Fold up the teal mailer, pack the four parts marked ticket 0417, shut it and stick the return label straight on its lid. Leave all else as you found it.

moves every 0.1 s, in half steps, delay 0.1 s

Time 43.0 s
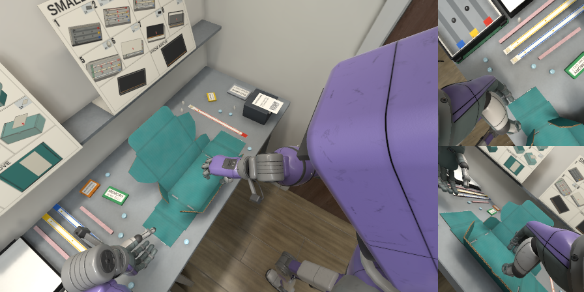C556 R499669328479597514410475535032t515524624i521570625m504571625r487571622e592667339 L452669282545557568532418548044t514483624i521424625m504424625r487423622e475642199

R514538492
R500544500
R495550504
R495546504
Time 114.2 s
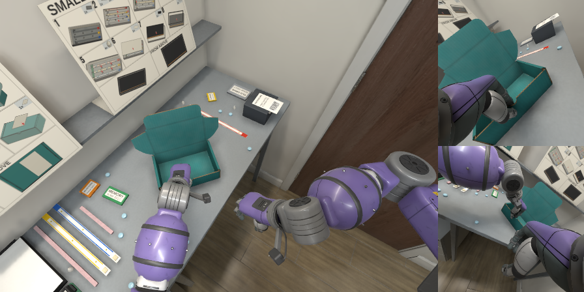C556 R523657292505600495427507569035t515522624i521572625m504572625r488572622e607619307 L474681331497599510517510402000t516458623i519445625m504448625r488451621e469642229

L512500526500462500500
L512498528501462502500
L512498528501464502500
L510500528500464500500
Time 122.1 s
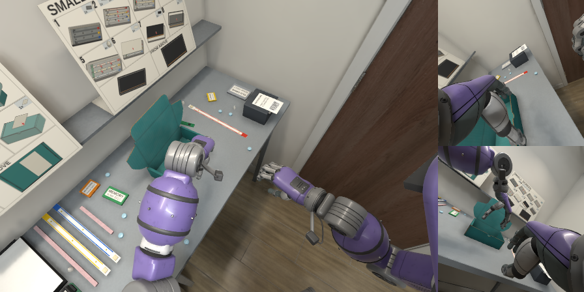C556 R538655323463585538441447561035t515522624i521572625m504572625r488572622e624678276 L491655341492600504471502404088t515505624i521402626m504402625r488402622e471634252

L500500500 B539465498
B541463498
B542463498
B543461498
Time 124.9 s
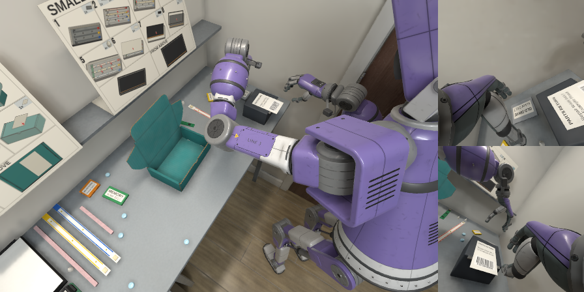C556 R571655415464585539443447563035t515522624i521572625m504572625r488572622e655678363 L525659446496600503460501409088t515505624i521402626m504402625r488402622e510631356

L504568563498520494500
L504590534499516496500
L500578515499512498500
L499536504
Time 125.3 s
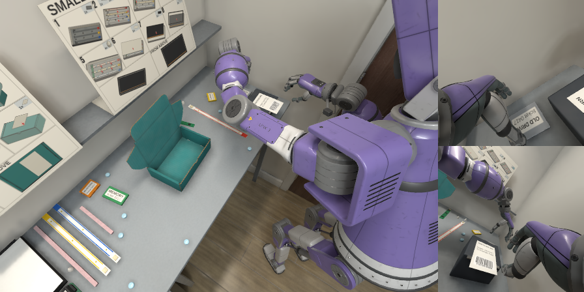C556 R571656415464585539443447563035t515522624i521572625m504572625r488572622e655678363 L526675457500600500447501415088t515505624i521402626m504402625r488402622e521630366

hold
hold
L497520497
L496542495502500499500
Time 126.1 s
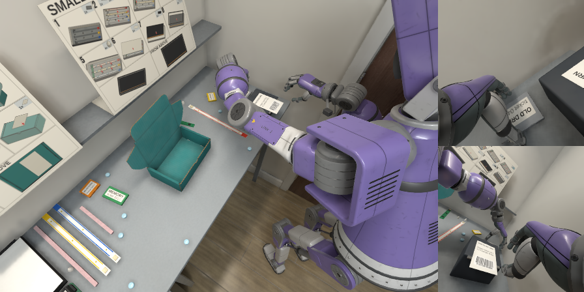C556 R571655415464585539443447563035t515522624i521572625m504572625r488572622e655678363 L525687457501600502446502416088t515505624i521402626m504402625r488402622e523634366

hold
L500502500
hold
hold
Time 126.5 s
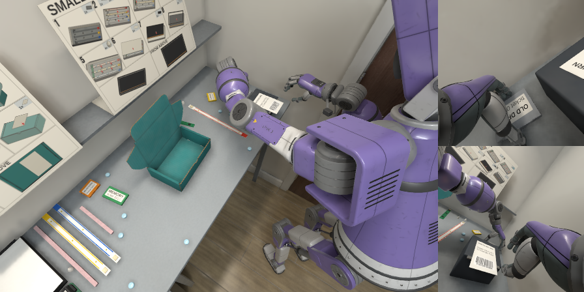C556 R571655415464585539443447563035t515522624i521572625m504572625r488572622e655678363 L525690457501600502446502416088t515505624i521402626m504402625r488402622e524634366

Lt500495500i500502500m500503500r500502500
Lt500490500i500508500m500509500r500507500
Lt500487500i500511500m500512500r500511500
Lt500493500i500511499m500510500r500511500
Lt500498500i500504499m500501500r500504500
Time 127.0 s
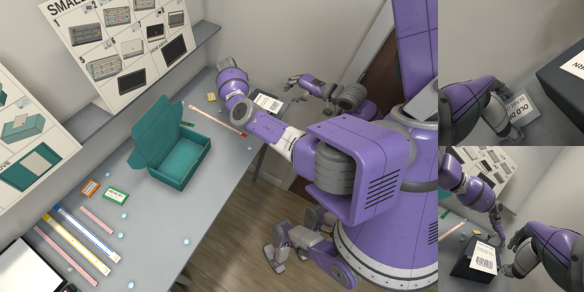C556 R571655415464585539443447563035t515522624i521572625m504572625r488572622e655678363 L525689457501600501446502416071t515497624i521411625m504411625r488412622e524634366

Lt500491501i500501500m500501500r500503500
Lt501477500i500506501m500503500r500501500
Lt502465496i500514500m500508499r500503500
Lt502464495i499517500m500510499r500504500
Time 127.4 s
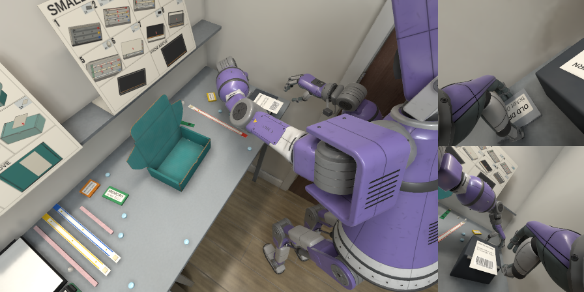C556 R571655415464585539443447563035t515522624i521572625m504572625r488572622e655678363 L525689457501600501446501416069t516494625i521411625m504411625r488412622e524634366

L500500500t501466495i499519500m500511499
L500494500m500512499
L500484500i500520499
L501476502
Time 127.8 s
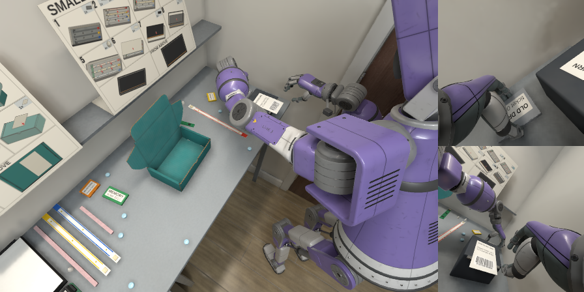C556 R571656415464585539443447563035t515522624i521572625m504572625r488572622e655678363 L525688457501600501446502416068t516493625i520410626m504410626r487414622e523634366

L500478500t500467495r500504500
L500488500
hold
Lr500503500
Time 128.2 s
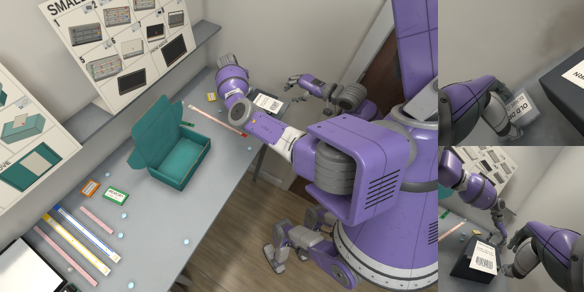C556 R571655415464585539443447563035t515522624i521572625m504572625r488572622e655678363 L525685457501600501446502416068t515493625i521411626m504410626r487416622e522634365

hold
L500486500
L500462500
L498432501
L499406498
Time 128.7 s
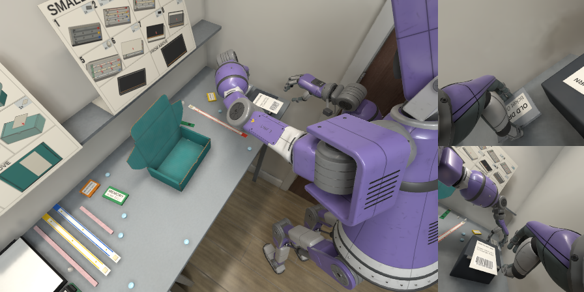C556 R571655415464585539443447563035t515522624i521572625m504572625r488572622e655678363 L525677457501600502446502416068t515493625i521411626m504410626r487416622e520632365

L490408478e459474481
L472428446
L455460417500498500500
L449484402500496500500
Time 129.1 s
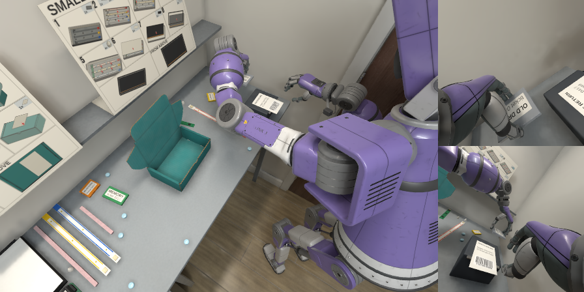C556 R571655415464585539443447563035t515522624i521572625m504572625r488572622e655678363 L520662447500600502446502416068t515493625i521411626m504410626r487416622e509630356

L449498396499496498500
L449500396499496498500
L447502401498496501500
L445504403498496501500
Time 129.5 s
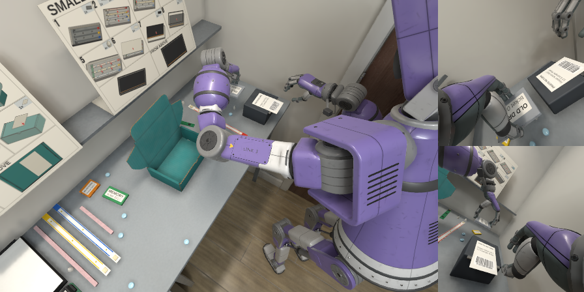C556 R571655415464585539443447563035t515522624i521572625m504572625r488572622e655678363 L509661426499600503449502414068t515493625i521411626m504411626r487416622e497635335

L441506403
L439504403500496500500
L437504404
L440504405500496500500
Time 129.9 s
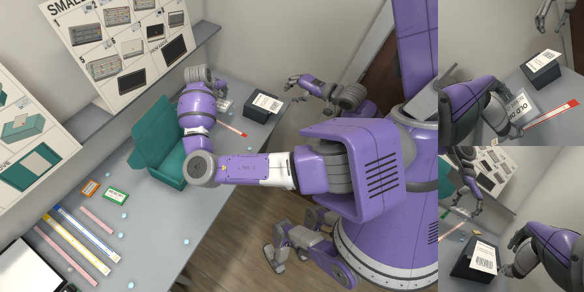C556 R571655415464585539443447563035t515522624i521572625m504572625r488572622e655678363 L496662405499600503452502413068t515493625i521411626m504411626r487416622e490632313

L440504405500496500500e482456401
L440506405500496500500
L437506404500496500500
L438504406498496501500
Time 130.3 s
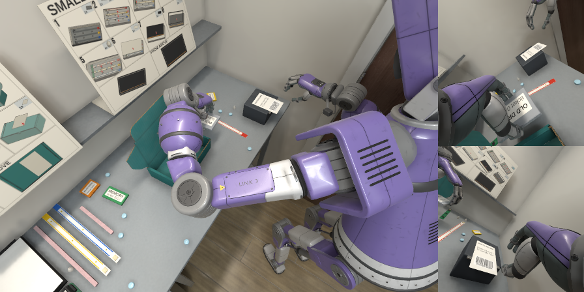C556 R571655415464585539443447563035t515522624i521572625m504572625r488572622e655678363 L483663385498600504454503411068t515493625i521411626m504411626r487416622e488621292

L438506406498496501500
L438514407e503356453
L448540427500498500500t500515502i500495500m500501500r500502500
L464574460t499528504i501486501m500494501r500497500
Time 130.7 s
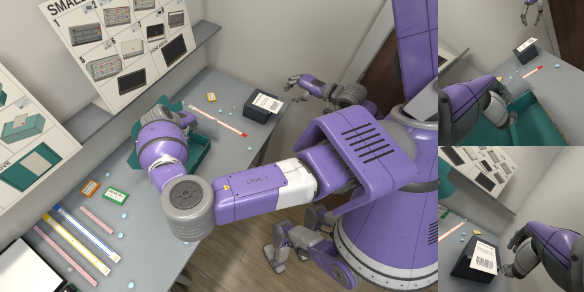C556 R571655415464585539443447563035t515522624i521572625m504572625r488572622e655678363 L470667366498600503456502410024t516465621i520429625m504422624r487419622e488598282

L481594485
L495594495
L500570500t500504500
L502546501
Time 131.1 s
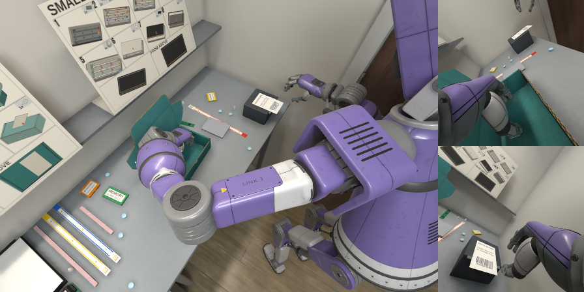C556 R571655415464585539443447563035t515522624i521572625m504572625r488572622e655678363 L468686365498600503456502410060t515491624i521416626m504416625r487416622e488612283

L501524502
hold
hold
hold
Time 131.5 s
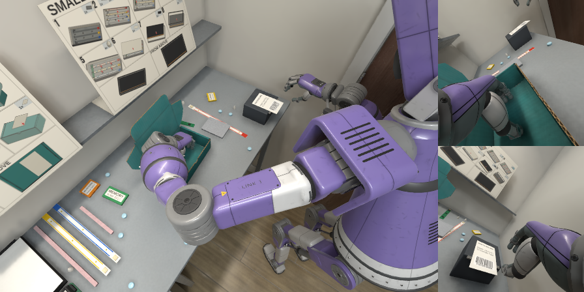C556 R571655415464585539443447563035t515522624i521572625m504572625r488572622e655678363 L468688365498600503456502410060t515491624i521415626m504416625r487416622e488615283

L500456500t500499500
L502410501t500502500i500497500m500497500r500496500
L515392515499502498500t500508500i500492500m500491500r500491500
L530410533t500514500i500487500m500486500r500487500
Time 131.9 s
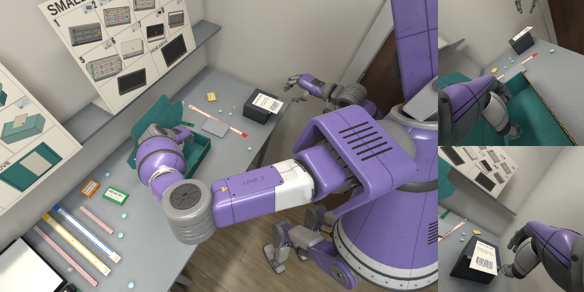C556 R571655415464585539443447563035t515522624i521572625m504572625r488572622e655678363 L469674366498600503456502410065t515493625i521412626m504413626r487412622e488603282

L546444558499504498500r500489500
L559476575499502498500
L566496585499502498500
L569498588499502498500
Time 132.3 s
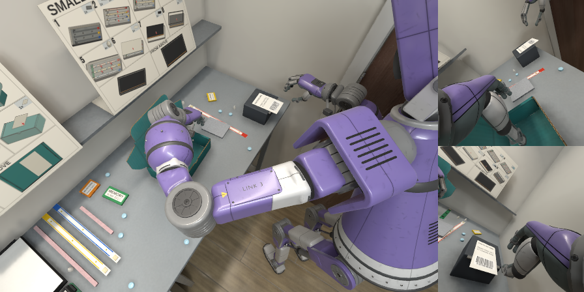C556 R571655415464585539443447563035t515522624i521572625m504572625r488572622e655678363 L481667380500600502454502411088t515505624i521402626m504402625r487401622e488620289

L569508588499502498500
L565522583
L553552570500502500500
L536572552500504500500
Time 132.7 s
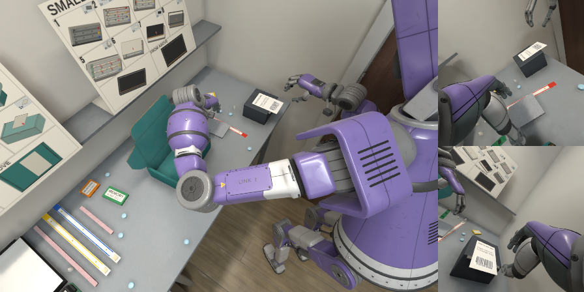C556 R571655415464585539443447563035t515522624i521572625m504572625r488572622e655678363 L494672397500600501453501412088t515505624i521402626m504402625r487401622e490633305

L519556530
L505520509502500499500
hold
hold
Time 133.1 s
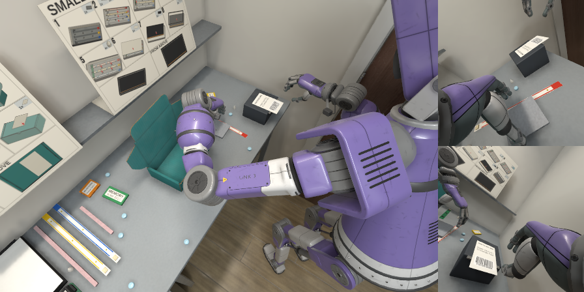C556 R571655415464585539443447563035t515522624i521572625m504572625r488572622e655678363 L497679401501600502452502412088t515505624i521402626m504402625r487401622e492638308

L499500498
hold
L501518498
L503548497
L503556495
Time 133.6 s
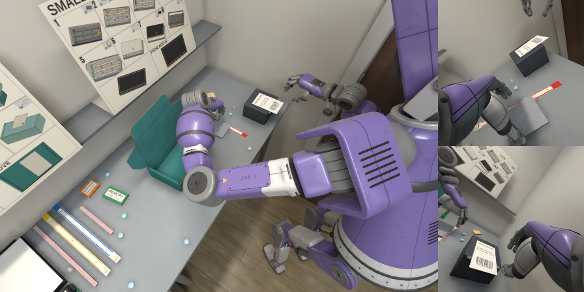C556 R571655415464585539443447563035t515522624i521572625m504572625r488572622e655678363 L497682401501600502452502412088t515505624i521402626m504402625r487401622e493639308

L501538498
L500520500
L500514500
L498512501
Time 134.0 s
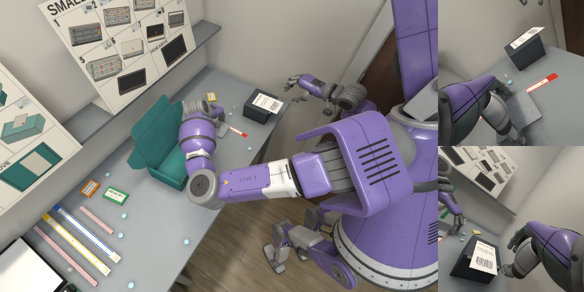C556 R571655415464585539443447563035t515522624i521572625m504572625r488572622e655678363 L497689400501600502452502412088t515505624i521402626m504402625r487401622e494641307

hold
Lt500499500
hold
Lt499498500
Lt499494500i500505500m500506500r500504500
Lt499488500i500510500m500511500r500510500
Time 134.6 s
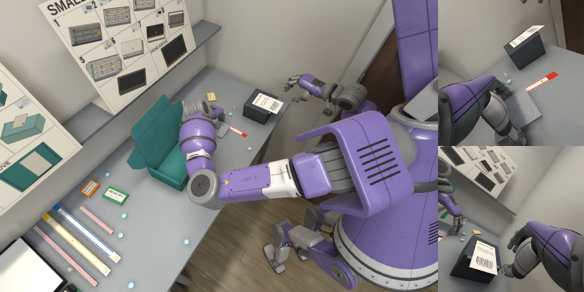C556 R571655415464585539443447563035t515522624i521572625m504572625r488572622e655678363 L497690401501600502452502412088t516506624i521403626m504402625r487402622e495642308

Lt499486500i500511499m500512500r500511500
Lt500492501i500501500m500502500r500506500
Lt500490501i499500500m500501500r500503500
Lt500483501i499503501m500504500
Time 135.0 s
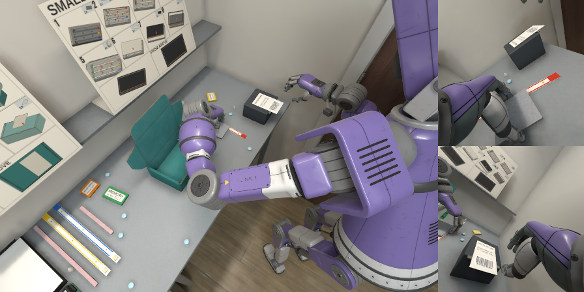C556 R571655415464585539443447563035t515522624i521572625m504572625r488572622e655678363 L497689401501600502452502412077t515501624i521410626m504408625r487411622e494641308

Lt501478500i499509500m500505500
Li500508500
Lt501478500i500507500m500509500r500502500
Lt501470498i500512500m500512499
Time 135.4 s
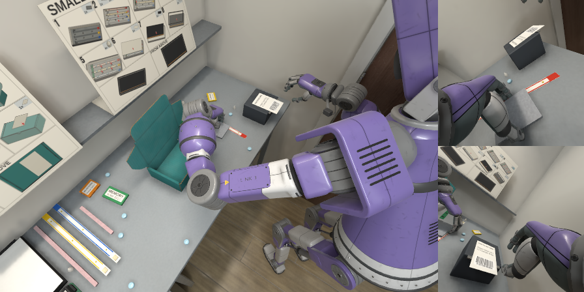C556 R571655415464585539443447563035t515522624i521572625m504572625r488572622e655678363 L497689401500600501452501412073t516498624i521412626m504407625r487412622e494641308

Lt501466497i500515500m500513499
Lt501465496i500515499r500504500
Lm500513499
Li500516499m500514499
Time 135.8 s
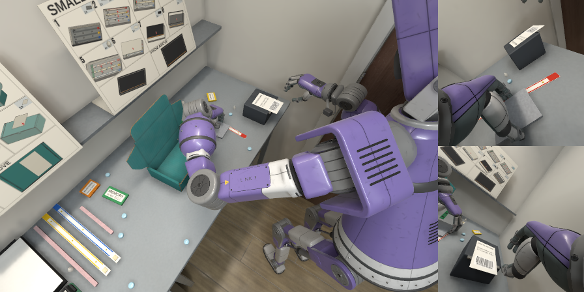C556 R571655415464585539443447563035t515522624i521572625m504572625r488572622e655678363 L497689401500600502452502412072t516497624i521413626m504408625r487414622e494641308

hold
hold
L502502499
L502498499
